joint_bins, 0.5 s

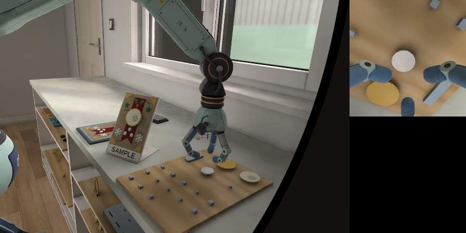R joints 28 48 80 6 45 -125, 501 -281 53, 0 0 -100, -6 100 0, 44, tips 0 -30 132, 26 15 132, -26 15 132. Torso joints 258. Base. Camera 60 -740 373, 55 78 -31, 83 -56 4

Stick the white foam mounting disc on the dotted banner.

134 130 126 130 129 121 79 128 128 128 128 128 128 128 128 128 128 128 128 128
